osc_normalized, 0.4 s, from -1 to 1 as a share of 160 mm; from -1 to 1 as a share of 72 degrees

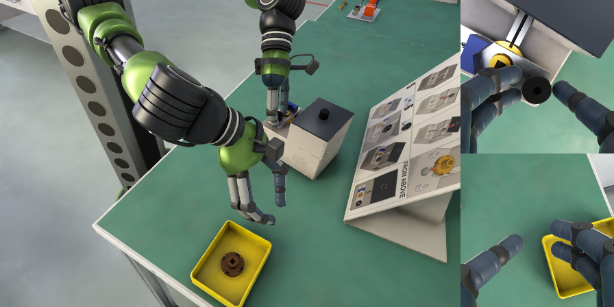R 487 -462 131, 52 -31 -80, -48 -88 3, 24, tips 0 -21 145, 12 20 146, -12 20 146. L 464 -205 115, 16 -8 -98, -7 -100 7, 28, tips 0 23 145, 12 -22 146, -12 -22 147. Base. Camera 479 -709 522, -16 65 -74, 97 24 0

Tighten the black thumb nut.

[0.000, 0.000, 0.000, 0.000, 0.000, 0.000, 0.62, 0.000, 0.000, 0.000, 0.000, 0.000, 0.000, 0.000, 0.000, 0.000, 0.005, 0.002, 0.005, -0.047, 0.027, 0.279, 0.56, 0.000, 0.000, 0.000, 0.000, 0.000, 0.000, 0.000, 0.000, 0.000, 0.000, 0.000, 0.000]
